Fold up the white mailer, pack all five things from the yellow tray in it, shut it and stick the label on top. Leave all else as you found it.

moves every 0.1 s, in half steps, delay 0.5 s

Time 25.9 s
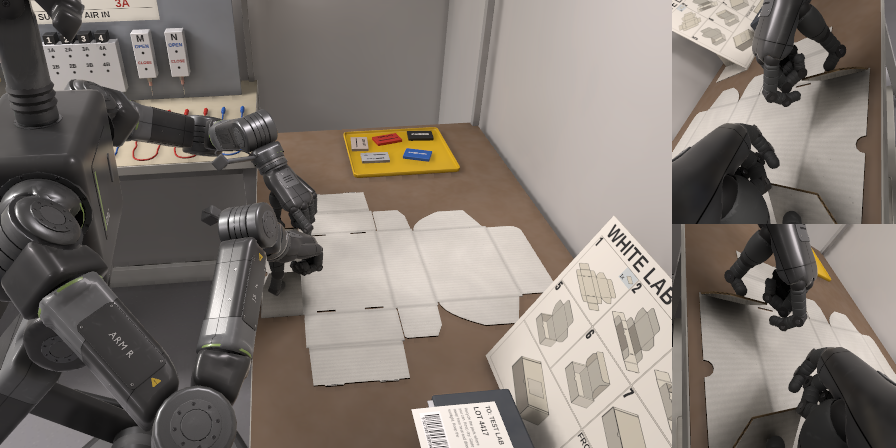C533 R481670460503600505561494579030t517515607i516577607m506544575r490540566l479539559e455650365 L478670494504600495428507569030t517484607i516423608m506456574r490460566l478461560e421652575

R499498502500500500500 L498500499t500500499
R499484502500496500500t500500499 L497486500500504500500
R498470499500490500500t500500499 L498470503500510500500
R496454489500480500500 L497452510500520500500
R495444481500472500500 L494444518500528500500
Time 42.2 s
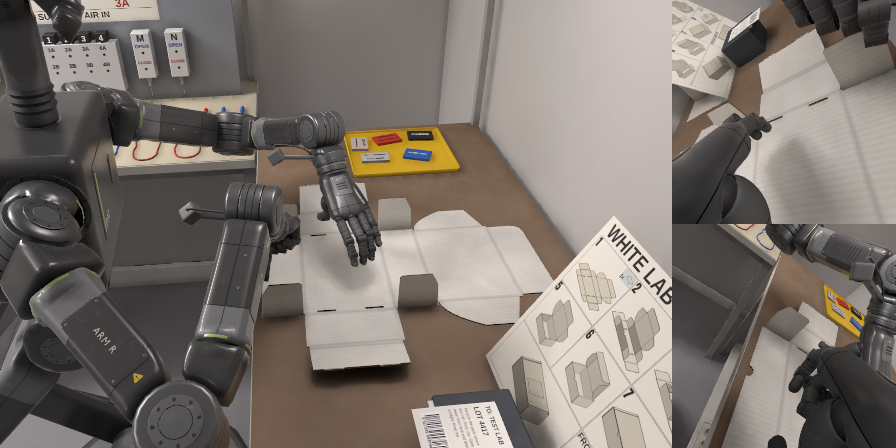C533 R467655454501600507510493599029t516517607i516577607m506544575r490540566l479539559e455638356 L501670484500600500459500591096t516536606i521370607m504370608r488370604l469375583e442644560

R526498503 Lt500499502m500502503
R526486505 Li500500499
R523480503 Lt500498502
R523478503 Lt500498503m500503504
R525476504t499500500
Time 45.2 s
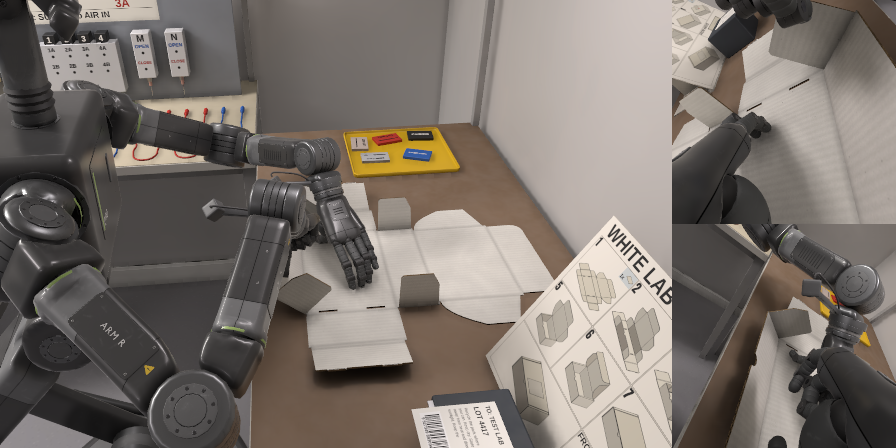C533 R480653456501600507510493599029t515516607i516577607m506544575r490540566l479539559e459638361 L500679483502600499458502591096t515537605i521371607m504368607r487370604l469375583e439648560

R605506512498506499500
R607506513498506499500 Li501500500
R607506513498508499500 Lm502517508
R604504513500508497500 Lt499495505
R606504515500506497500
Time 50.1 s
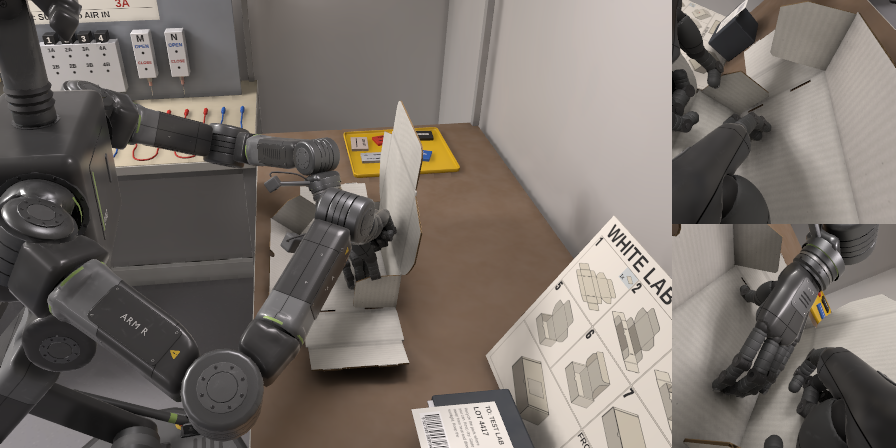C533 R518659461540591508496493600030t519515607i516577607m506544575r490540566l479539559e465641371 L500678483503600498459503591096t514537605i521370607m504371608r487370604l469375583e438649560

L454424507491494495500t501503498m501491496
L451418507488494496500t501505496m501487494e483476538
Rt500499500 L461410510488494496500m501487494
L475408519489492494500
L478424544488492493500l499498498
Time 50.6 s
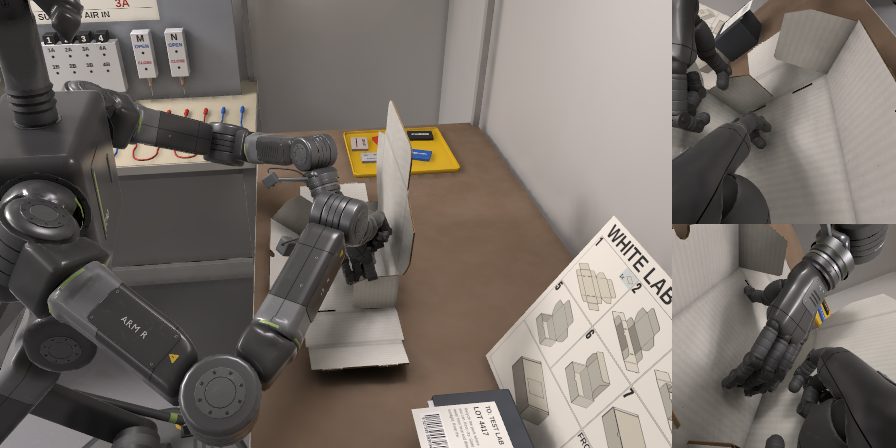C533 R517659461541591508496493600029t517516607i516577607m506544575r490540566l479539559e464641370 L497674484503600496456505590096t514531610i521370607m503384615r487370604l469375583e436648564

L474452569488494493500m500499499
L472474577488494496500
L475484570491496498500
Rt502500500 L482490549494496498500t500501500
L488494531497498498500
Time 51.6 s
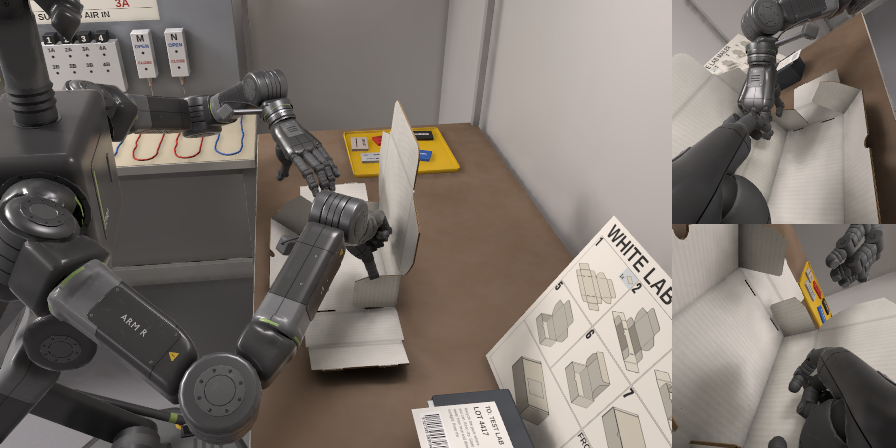C533 R517659461541591508496493600029t515516607i516577607m506544575r490540566l479539559e464641370 L482646504514597478448526582096t515536606i521370607m504369608r488370604l469375584e417640585

hold
L501500498
hold
hold
Rt501500500
hold
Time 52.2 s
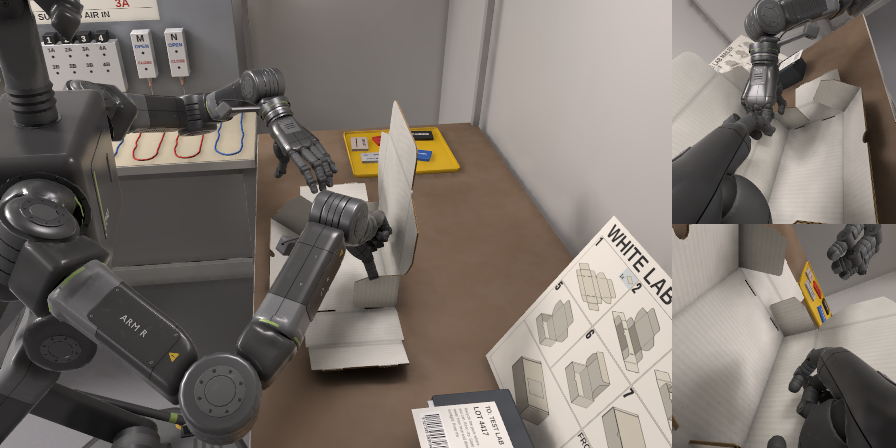C533 R517659461541591508496493600029t516516607i516577607m506544575r490540566l479539559e464641370 L482646505514597478448526582096t515536607i521370607m504369608r488370604l469375584e416640585

Lt505497502i500499500
Lt532477510i501496498m500496500r500498500
Lt559445506i503491495m500489500r499496499l499500500
Lt563413488i504491493m500484498r497490496l495500500
Lt532396466i504491492m501481493r496491496l493501501
Rt500499500 Lt491408458i503495495m501489495r496491495l492500499
Lt471442473
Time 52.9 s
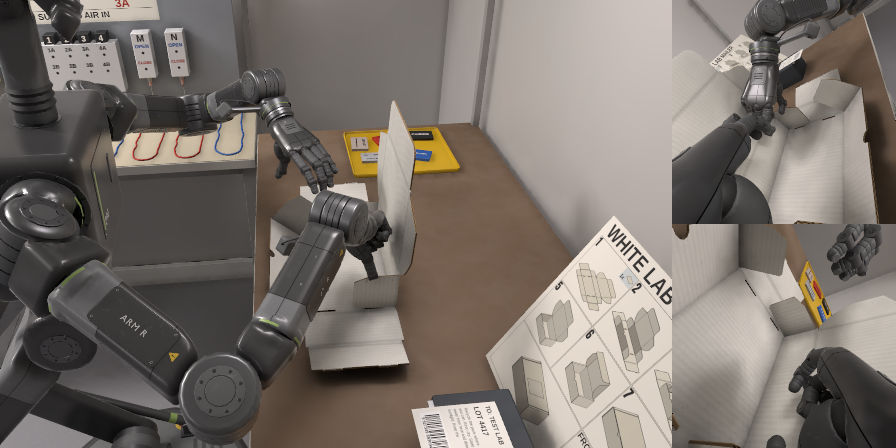C533 R517659461541591508496493600029t517516607i516577607m506544575r490540566l479539559e464641370 L482646505514597478448526582096t518535607i521370607m504369608r488370604l469375584e416640585

Lt474475491i501499499r499497498l497500499
Rt501500500 Lt486493500
Rt501500500 L499506502496500492500t493497500m500499499
L498518503492500481500t496498500
Rt501500500 L495530506490500471500
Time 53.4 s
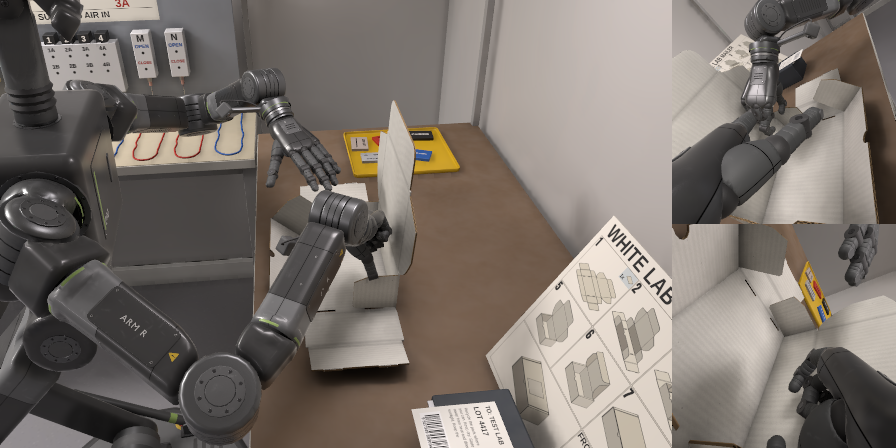C533 R517659461541591508496493600030t516516607i516577607m506544575r490540566l479539559e464641370 L482646505514597478448526582037t571404575i527357597m505347602r483356598l461377586e416640585

L495534506489500466500
L497534508487500464500t501500500
L498534506489500466500
L499536507489500466500
L501540506489500469500
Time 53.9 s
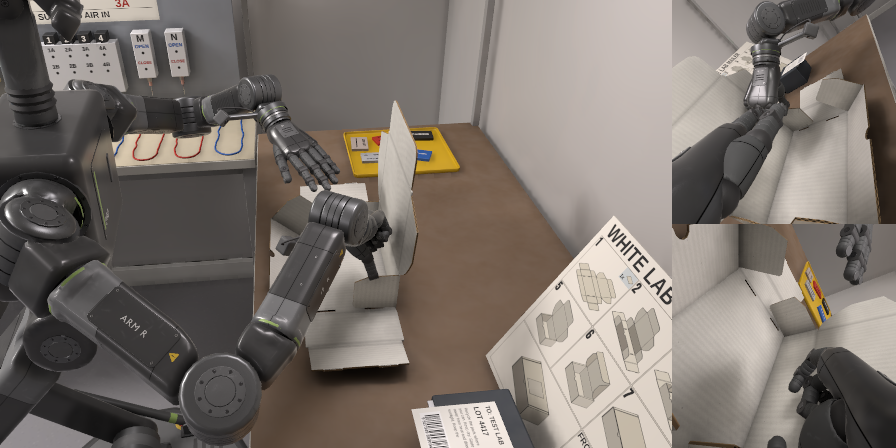C533 R517659461541591508496493600029t516516607i516577607m506544575r490540566l479539559e464641370 L482649506525593474452536580030t556396574i527357597m505346602r483355597l460379588e409644587

L505544507493500474500t498500500
L513546506498500483500
L519540505500500490500t499500500
Rt502500500 L520528501t498499500
L523518500501500506500
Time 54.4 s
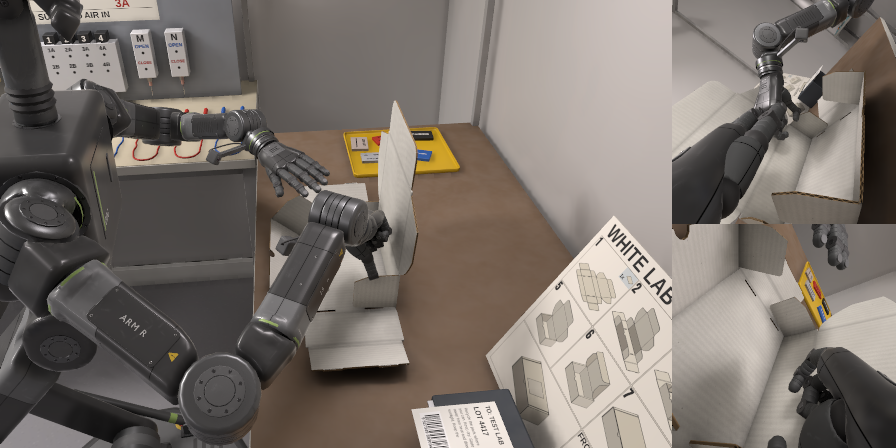C533 R517659461541591508496493600029t516516607i516577607m506544575r490540566l479539559e464641370 L483657507550579465465555576030t557397574i527357597m505346602r483355597l460379588e394649589

L528510500501502518500t498499500
L528506500501506524500t501500500
L524508499501512521500t500500501
L521510496501514518500t501500500
L519510495502514517500
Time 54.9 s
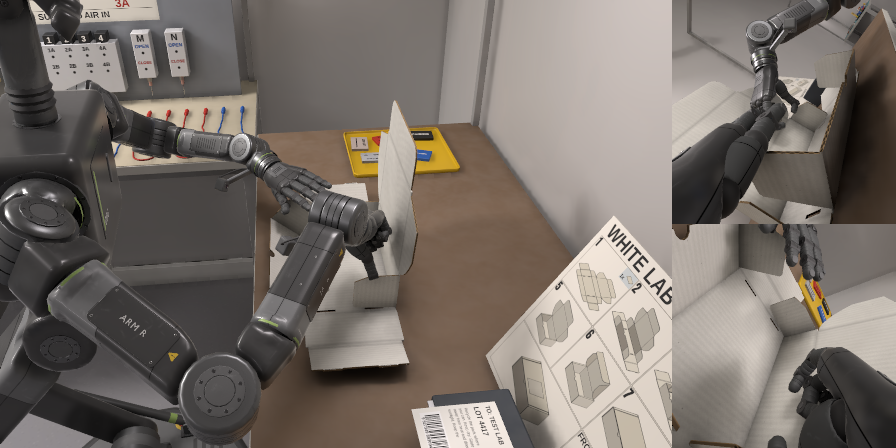C533 R517659461541591508496493600029t516517607i516577607m506544575r490540566l479539559e464641370 L488667508558573463471560574030t556396574i527357597m505346602r483355597l460379588e390656586

L518510494502514517500t501501500
L515510494500514516500t502501501
L515510494499514514500t500501501
L515512494499514514500
L516514492497516513500
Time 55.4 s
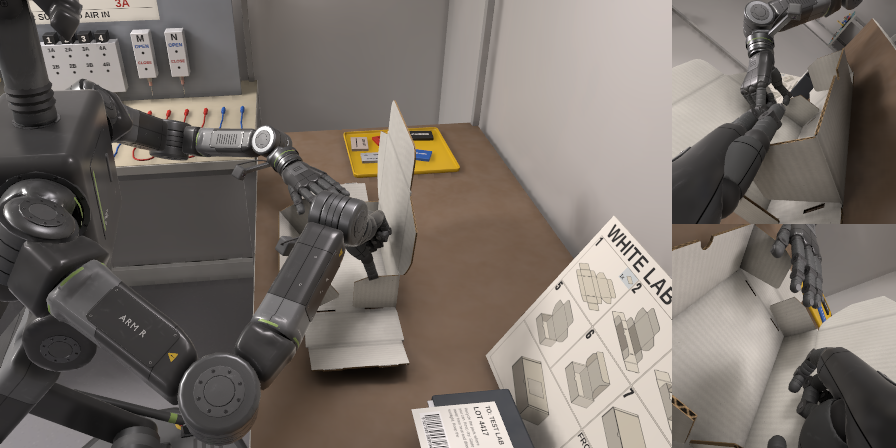C533 R517659461541591508496493600029t516517607i516577607m506544575r490540566l479539559e464641370 L493669508541582460467554577029t556396574i527357597m505346602r483355597l460379588e399656584

Rt502499500 L520516491494518513500t499500500
L519518489493518515500
L513520490492516517500t499499500
L505522494493512522500
L494522495495510529500
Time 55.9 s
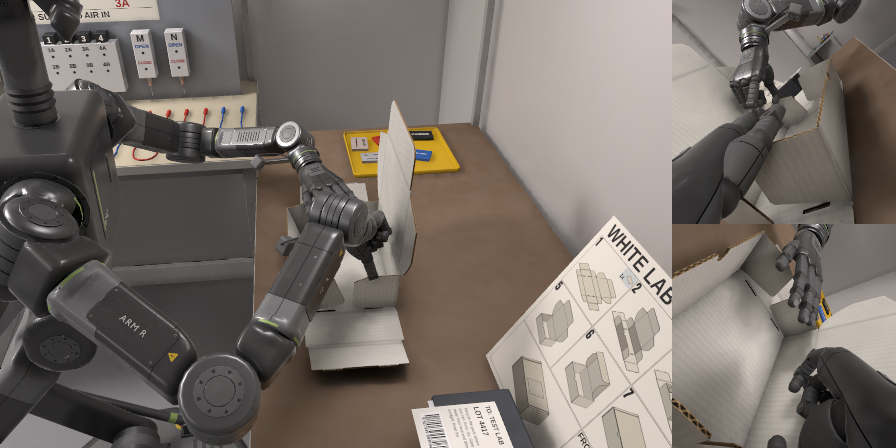C533 R517659461541591508496493600029t516517607i516577607m506544575r490540566l479539559e464641370 L496671506524586455470551581030t556396575i527357597m505346602r483355597l460379587e410656579

R501496496500502503500 L490516497497508526500t501500500
R500478490502508507500 L493516499499504517500t502501500
R494464472506512512500t499500500 L498516499
R483468448508518519500t498500500 L500516500t498500501
R471478426508522522500e464480436 Lt499500501l499499498
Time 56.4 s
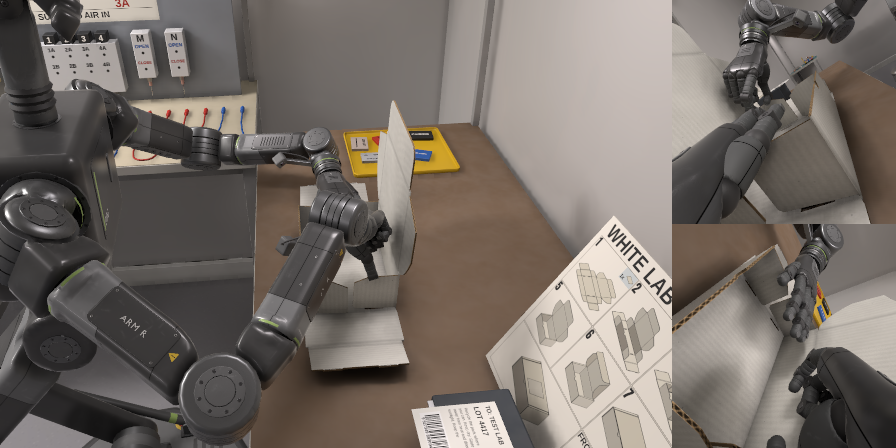C533 R517659461541591508496493600029t517516607i516577607m506544575r490540566l479539559e464641370 L499674504503585447473551581029t555396574i527357597m505346602r483355597l460378587e421656572

R463484415509524525500e450478425 Ll499499497
R461488411509524525500e440476424 Lt499500500
R462490409509524525500 Lt499500500l499499497
R465492416509522525500 Ll499499496
R467492423507520523500 Ll499498496
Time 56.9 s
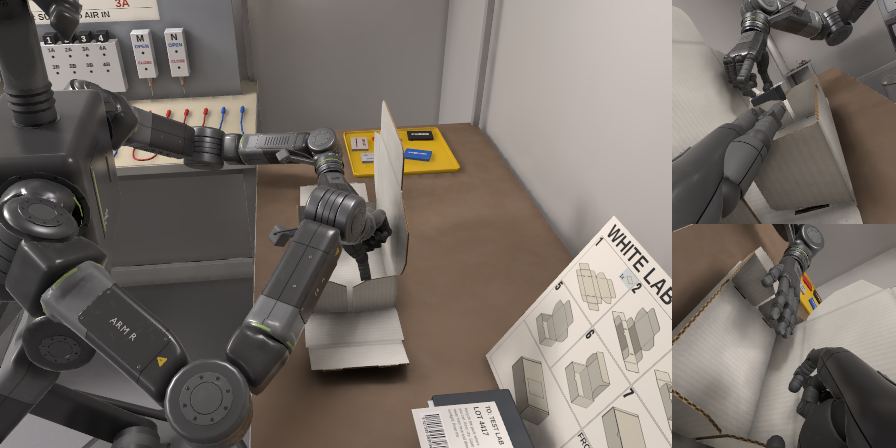C533 R513653450531595508510489599030t516516607i516577607m506544575r490540566l479539559e460637362 L497674504496585447472550582030t556396574i527357597m505346602r483355597l461378586e423656571

R473492438505516519500 Lt499499500l499498495
R481494457504512514500 Ll499498495
R489498476504508508500 Ll499500499
Lt499500500l499501501
R501500498499500502500 Lt500501501l499502503
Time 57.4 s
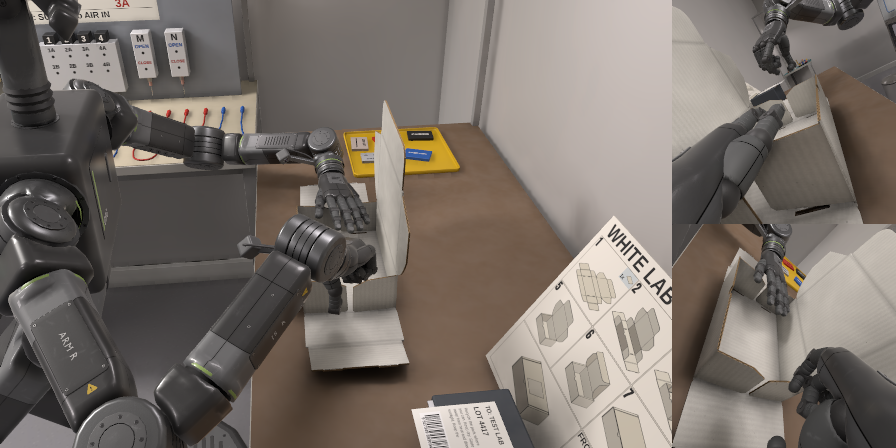C533 R502651427512599511533486593030t516516607i516577607m506544575r490540566l479539559e443630343 L497674504495585447472550582030t555396574i527357597m505346602r483355597l460377584e423655571

R503500502 Ll500502503
Lt501501501l500502503
Lt500500501l500501503
Rt504502501i500503502m500500501 Lt499500500
Rt527516504i500519507m499501516r500499505l500500501 Lt499500500l500501503
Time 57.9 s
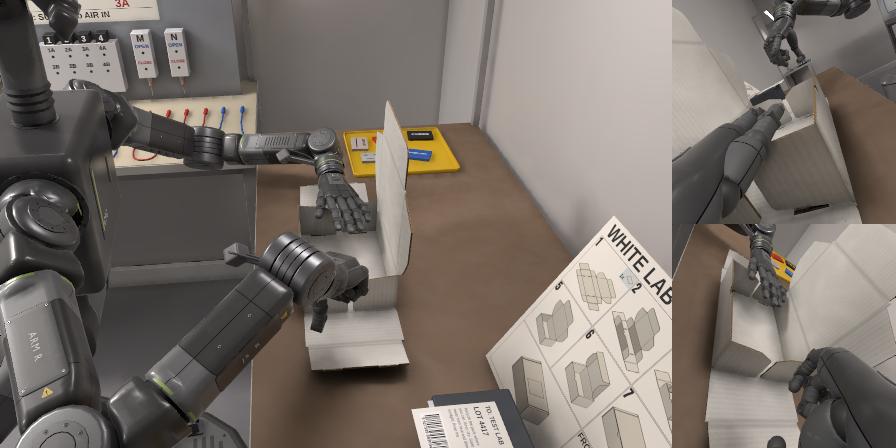C533 R498650421506599513540485591030t516516607i516577607m506544575r490540566l479539559e437626338 L497675504495585447472550582029t554395574i527357597m505346602r483355597l459375580e423655571

Rt547536497i502541505m498526544r498507531l500499513 Lt499500500
Rt549555483i505556491m498578545r494547553l493520540 Ll500502502
Rt527564469i508542488m499600517r490592535l481561539 Lt499500500l500501501
Rt499557467i509526485m500586484r492592506l480582512 Ll500501501
Rt485536478i506510492r499564478l483564489 Ll500501501
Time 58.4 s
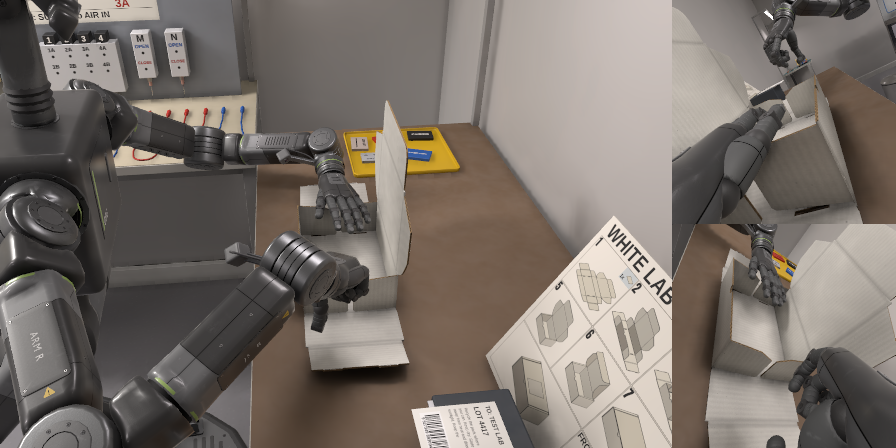C533 R498651421506599513540486591029t523519609i516582610m506543578r490540567l479539560e437626338 L497674503495585447472550582029t554396574i527357597m505346602r483355597l460376583e423655571

Rt489516490i503505495l497526486 Lt501500501
Rt491505500m500503496r502509491l501508493 Lt502500501
R498502493t495502501i501501499r501503497l502504496 Ll499501501
R493508479498504499500 Lt502501500
R484518462497508498500 Ll499501502
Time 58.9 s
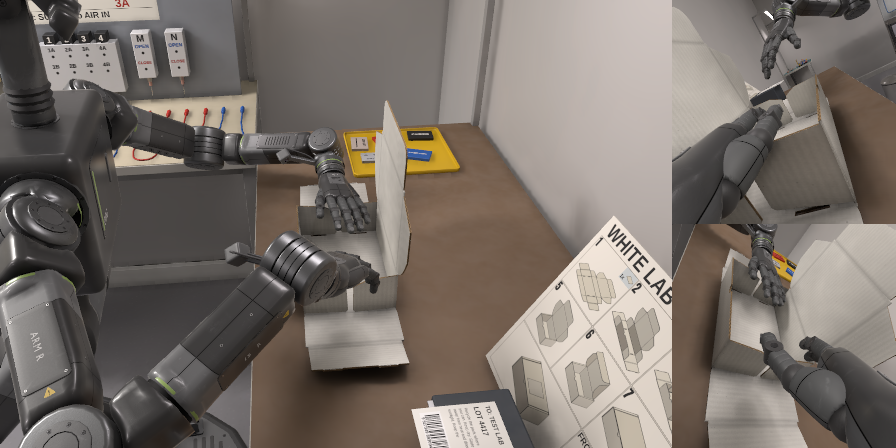C533 R498651421506599513540486591032t565599575i525642599m504650606r481635607l459614594e437626338 L497674504495585447472550582029t553396574i527357597m505346602r483355597l460377585e423655571

R479526445495510496500
R473532430494512495500t501500500 Ll500501501
R470536422493512492500 Ll500503502
R468536421495514493500 Ll500502502
R469538420494514495500e431402497 Ll499500499
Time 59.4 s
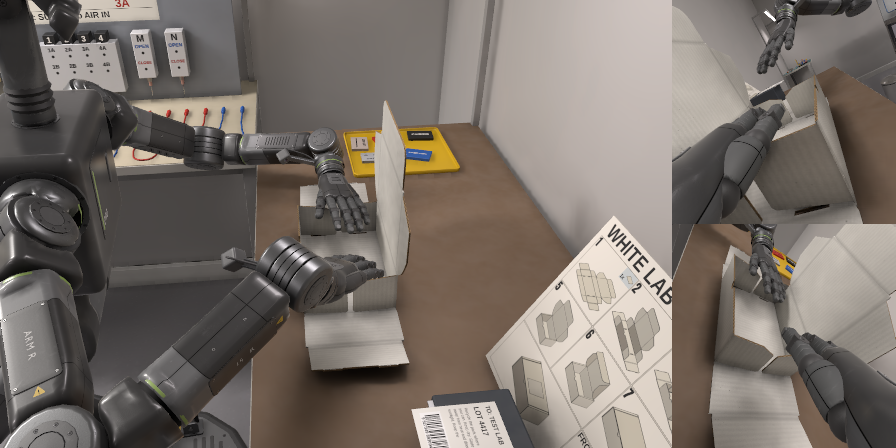C533 R497653416507599512542486590030t556604575i527644597m504653602r482645598l460623586e432622335 L497674504496585447472550582030t556396574i527357597m505346602r483355597l460377585e423655571

R471542421492514494500t498501500e439426503 Lt499500500l499499498
R473548425492514494500 Ll499499498
R476558440497512495500 Ll500500501
R484570462501506496500t500500499 Lt502501501l500500501
R492568484t501500500
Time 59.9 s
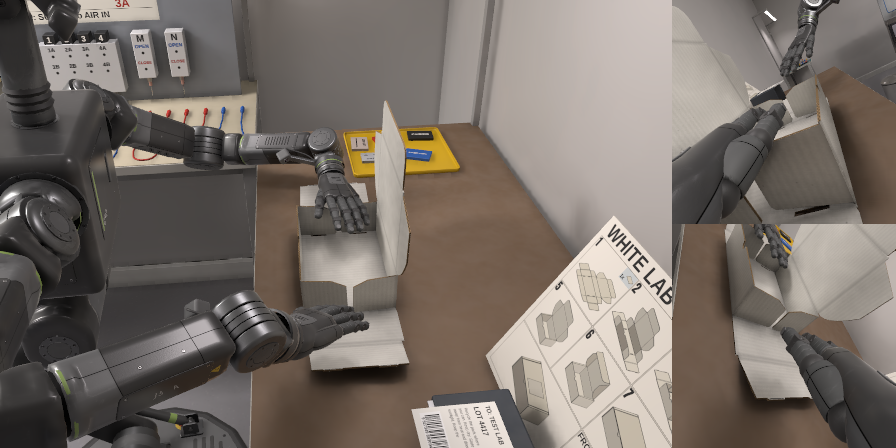C533 R489661398513599506551488585030t557603575i527644597m504653602r482645598l460623585e414601329 L497674503495585447471550582030t556396574i527357597m505346602r483355597l460379587e423655571

R497556498501500498500t501500500 Ll499500500
R499536507t500500501 Lt499500501
R502518517t499500500 Lt498500500
R505508527500498500500 Lt497500500
R509502537500494500500 Lt498500500l500501501
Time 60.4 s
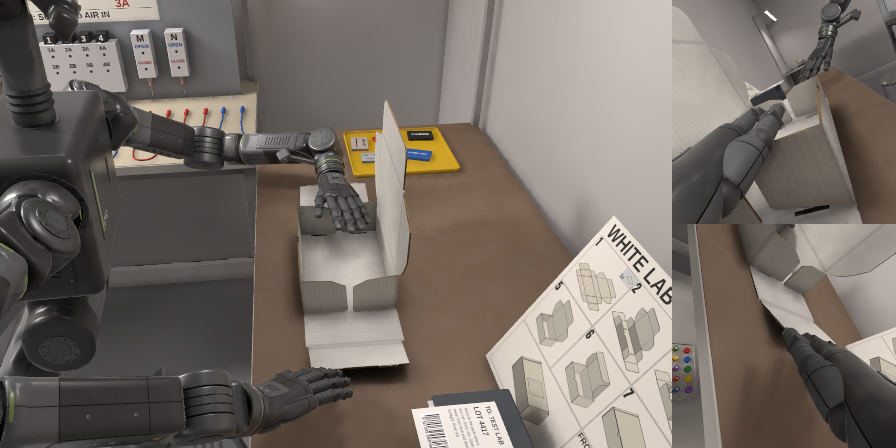C533 R483678382519598502558487581030t556604574i527644597m504653602r482645598l460623585e405593329 L497674503495585447471550582030t557397574i527357597m505346602r483355597l460377585e423656571

R510500533500494500500
R506498518500496500500 Lt500500501
Lt499499501
Lt497499500
Lt495498500
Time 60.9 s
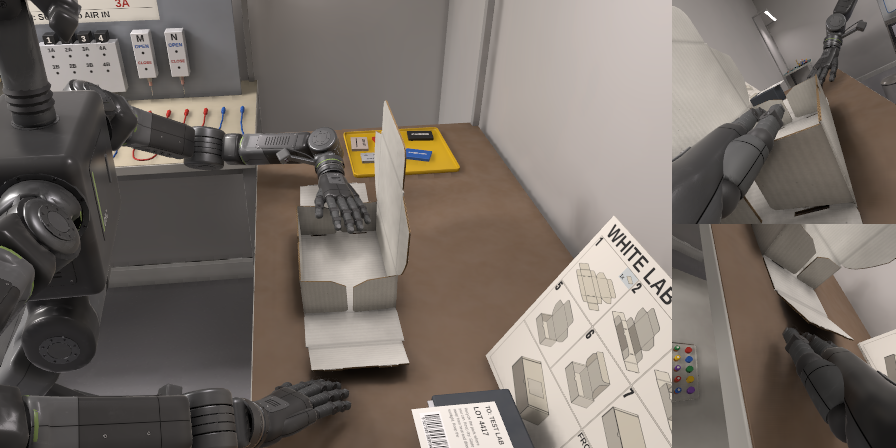C533 R483684386519598503556486582030t555604574i527644597m504653602r482645598l460623585e409596329 L497674503495585447471550582030t554396574i527357597m505346602r483355597l460377585e423656571

Lt497500500l500500501
R503500502 Lt498500500
R503500505 Lt499500500
R503500505 Lt499499500l500501500
Lt499499500l500501500
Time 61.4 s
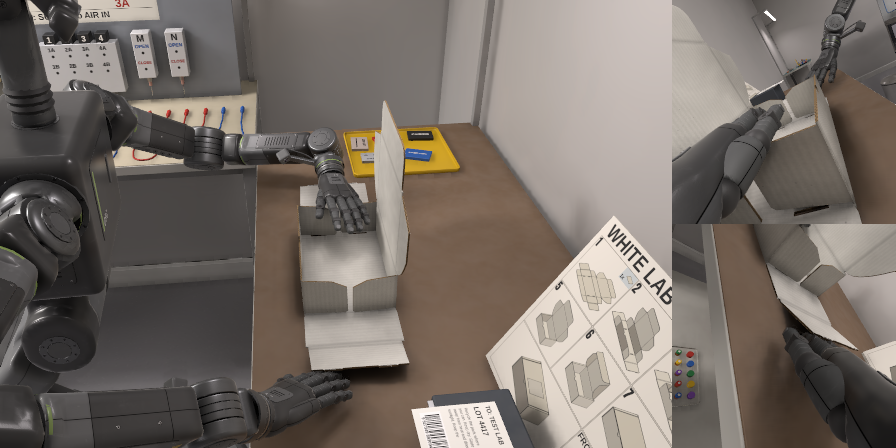C533 R484684388520598504555486583030t556604574i527644597m504653602r482645598l460623585e410597329 L497674503495585447472550582028t552395574i527357597m505346602r483355597l460377585e423656571

hold
Lt500501501l500501501
R505496504499500502500 Lt501501501
R511476509496498505500
R518454512497494508500 Lt502501500l499501502
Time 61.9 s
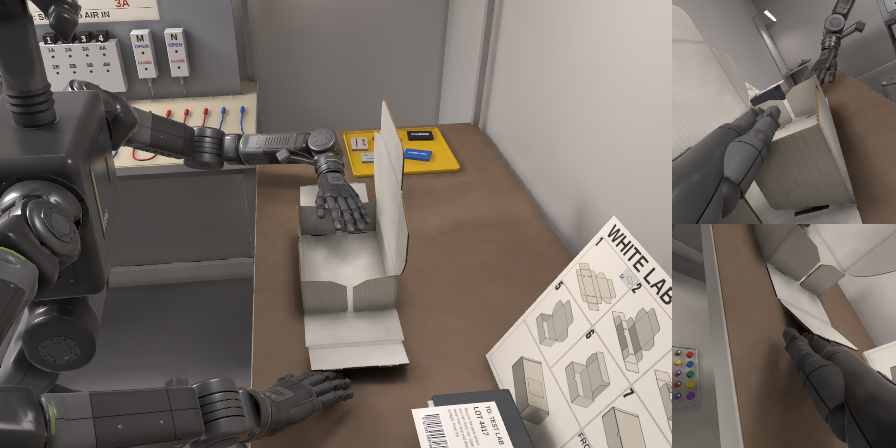C533 R484684389520598504555486582030t556604574i527644597m504653602r482645598l460623585e411598329 L497675503495585447472550582028t550394574i527357597m505346602r483355597l460377585e423656571

R522436517495488509500i500499500 Lt502501500
R523426523495482509500 Ll499501501
R523424529495480509500i500500499 Lt501500500l499500500
R523428536497480508500 Lt499500500
R521436545499482504500
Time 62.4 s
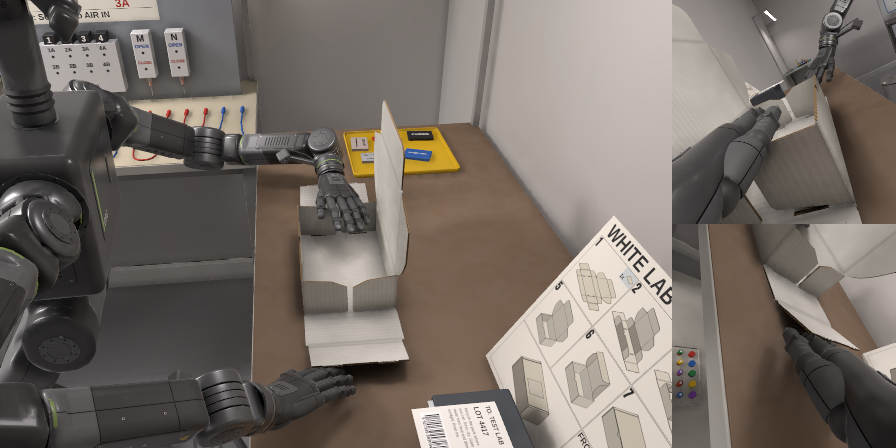C533 R485681390517598503554488583030t556604574i527643597m504653602r482645598l460623585e411598329 L497674503495585447472550582028t551395574i527357597m505346602r483355597l461378585e423656571

R522442550502482504500i499501499
R521448560502480504500 Ll499500500
R521454567501480506500m501500500 Ll500500499
R521464570503480505500i500502498 Lt501500501
R521474570505480504500i501501499m500501499
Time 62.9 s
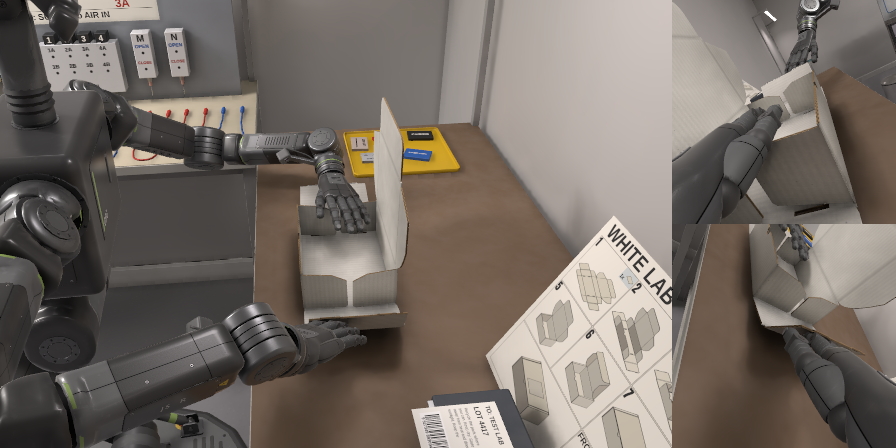C533 R491661397510599501539495592029t556604574i527641598m504653602r482645598l460623585e417606329 L497674503495585447471550582029t551395574i527357597m505346602r483355597l460377585e423656571

R520486572505480507500 Lt500500501l500502502
R519494573505480509500m500502498 Lt498500501l500502502
R518506568508482509500m500502498 Lt499500500l500503504
R518516560514482508500m500502498 Ll500502502
R518528555518482506500m500502498 Lt499500500
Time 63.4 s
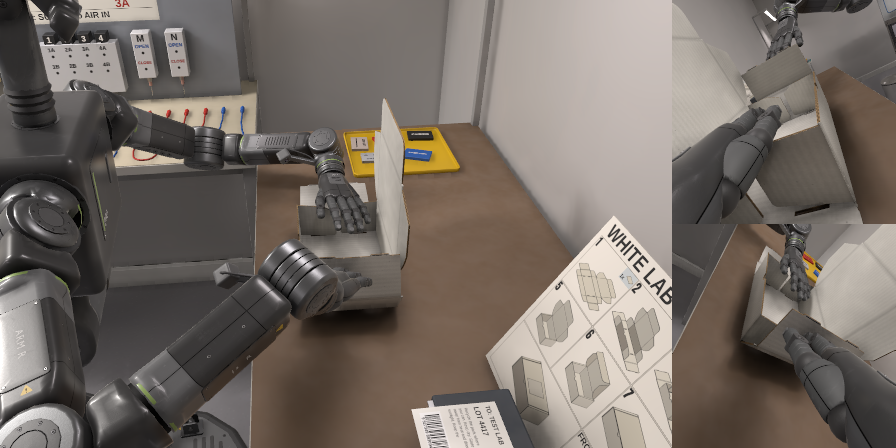C533 R496650414505600506522493597029t556604574i526643596m504651604r482645598l460623585e437625338 L497674503495585447472550582029t552395574i527357597m505346602r483355597l460376583e423656571

R519538553522482505500m500502498 Lt498500500l499501501
R519546550526482505500 Ll499501502
R517554549528484507500 Lt498500500
R512556546528488507500e504546534 Ll500501501
R509558540528492507500 Ll499499499
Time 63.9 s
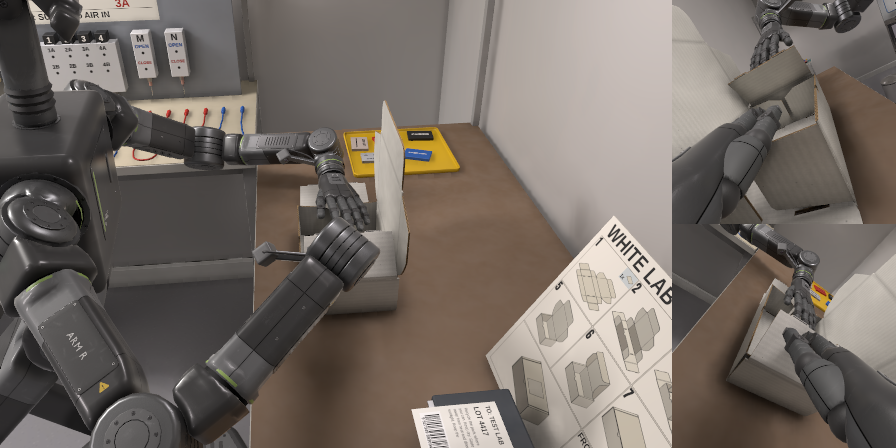C533 R500652431496599516505484599030t556604574i527643597m505653602r482645598l460623585e451635351 L497675504495585447472550582028t551395574i527357597m505346602r483355597l461379586e423656571

R502556532528498507500r500501499
R497550526529502505500m499499502
R497530520525504504500r499500499 Lt501500501
R499512520519502502500m500498502r499500500 Ll499500500
R503504522516502502500t501500501m501500500r500499500
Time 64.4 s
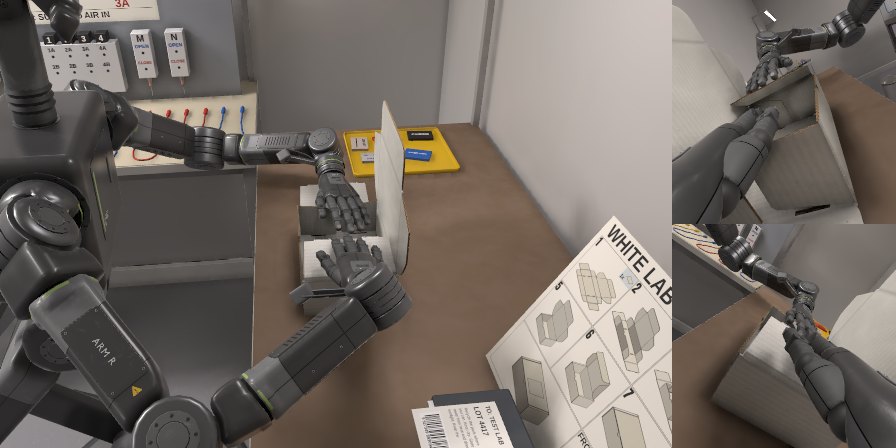C533 R504664443488592538494461592031t556604574i527643597m505655600r483645597l460623585e453645359 L497674504495585447472550582028t548394574i527357597m505346602r483355597l460379587e423656571

R501504524516502502500t501500501m500500499r500499501
R502504517t499500501m500500499l499498502 Lt499500500l500500499
Rt496501501m500499500l499498502 Ll501500500
Rt497500502l499498502 Ll500501501
Rt496500502 Ll500502502
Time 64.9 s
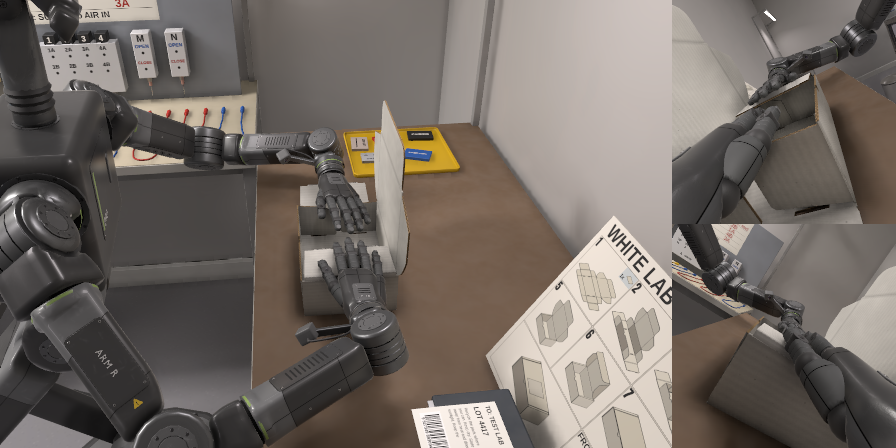C533 R503672449485579559497440580030t556604574i527643597m504653602r482646596l460624584e449656364 L497674503495585447472550582028t550395575i527357597m505346602r483355597l459376584e423656571

Rt498500501i500500501l500500501 Ll500503503
Rt499500501i499491508m500497504r500499501
Rt503497502i498470516m500479515r501489509l501496504 Ll500502503
Rt505495504i497449512m500457516r503466517l503480513 Ll500501502
Rt506493505i497452502m500448508r504445512l506461513
R499506502497500500500t504496504i498470496m500455497r503450500l506456503
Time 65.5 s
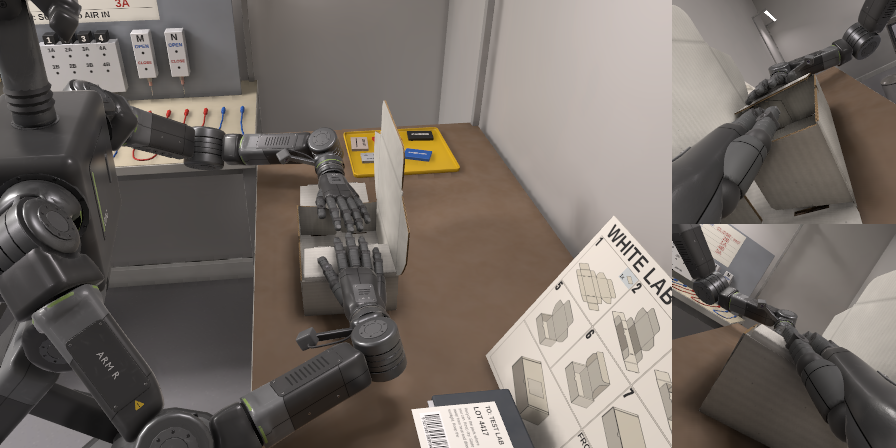C533 R504671451485575564498435576030t557604573i527643597m505653601r482645597l460623585e448659366 L497674503495585447472550582028t549394574i527357597m505346602r483355597l460377584e423656571

Rt504497502i499483494m500474495r502469494l505466495
Rt503496503i500490496r500488496l502482493 Ll499500500
R500508500t504496503m500494497r500494497l501490495 Lt500499500
Rt505494505l501491496
Rt503495505m500498498l502491495 Ll499500500
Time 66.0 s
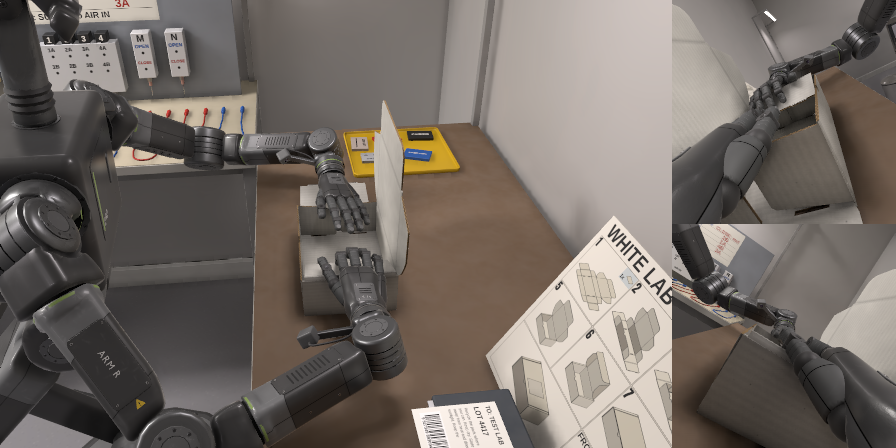C533 R504671452485575564498435576000t560601575i524599611m505612618r485612614l463604597e449659367 L497674504495585447472550582028t549394574i527357597m505346602r483355597l461378586e423656571

R499512502t501497503i500498500m500497499r500497499l501494497 Lt499500500l499500499
R500516503t501496504l501494497 Lt502502500
R499520504t502495505
R498524506t503494506 Lt504502501l500501501
R498528506l500496499
